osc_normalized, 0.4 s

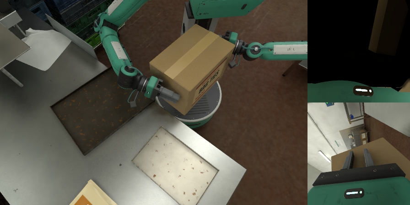R 461 -245 1035, 44 87 -20, -15 -15 -98, 30. L 178 -63 1053, -46 -89 1, 0 1 100, 30. Camera 807 -354 1710, -45 3 -89, 9 100 -1

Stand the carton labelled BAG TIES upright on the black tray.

[0.063, -0.526, 0.052, 0.001, 0.006, -0.050, 0.45, 0.083, -0.482, 0.055, 0.000, -0.009, -0.051, 0.45]
